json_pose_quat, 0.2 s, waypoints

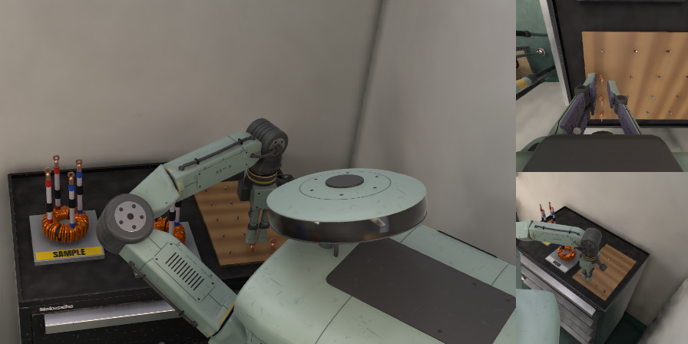R 460 -293 56, 0 0 -100, 77 -64 0, 18. Base. Camera -288 1022 1244, 41 -72 -56, -83 -56 10
{"arm": {"position": [0.460, -0.293, 0.056], "rotation": [0.001, 0.906, 0.423, 0.001], "gripper": 0.018}, "base": [0.000, 0.000, 0.000]}

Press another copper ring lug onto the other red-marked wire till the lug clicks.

{"arm": {"position": [0.461, -0.292, 0.040]}}
